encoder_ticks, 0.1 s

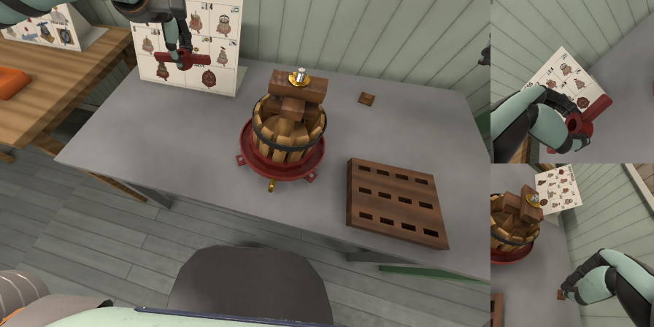R joints 111 107 -64 123 129 -88 41, 444 -304 351, 8 -16 -98, 88 48 -1, 0, tips 10 35 104, 16 40 105, 6 38 53. L joints 101 70 -61 114 104 -101 97, 547 166 276, 1 0 -100, -100 4 -1, 25, tips 12 -18 104, 21 -54 105, 5 -56 105. Torso joints 165. Base. Camera 185 5 499, 46 5 -89, 7 -100 -2
3308,3269,1321,3450,3519,1050,2510,0,10,35,104,16,40,105,6,38,53,3195,2847,1351,3343,3237,898,3147,25,12,-18,104,21,-54,105,5,-56,105,165,0,0,2048

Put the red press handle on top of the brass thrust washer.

3308,3270,1321,3450,3519,1051,2509,0,14,48,99,17,28,99,6,38,53,3275,2797,1342,3305,3304,847,3174,10,14,-39,98,19,-44,102,5,-46,101,165,0,0,2048
